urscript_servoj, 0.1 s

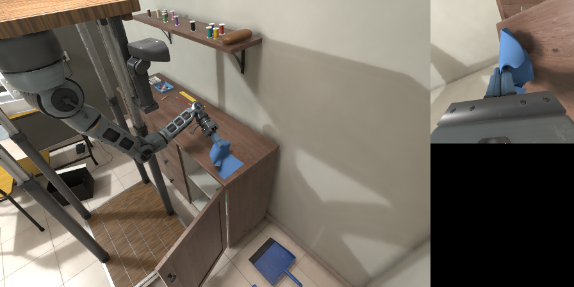R joints -106 21 8 80 -60 -103 -4, 396 524 899, 83 -2 -56, -56 1 -83, 6. Torso joints 483. Camera 1036 9 1650, -59 45 -67, 64 76 -5
servoj([-1.8512, 0.3629, 0.1457, 1.3929, -1.0477, -1.8060, -0.0704])
rq_move(238)
set_torso([0.483])

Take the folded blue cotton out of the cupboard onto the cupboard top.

servoj([-1.9187, 0.3715, 0.1837, 1.3508, -0.9934, -1.8073, -0.0135])
rq_move(255)
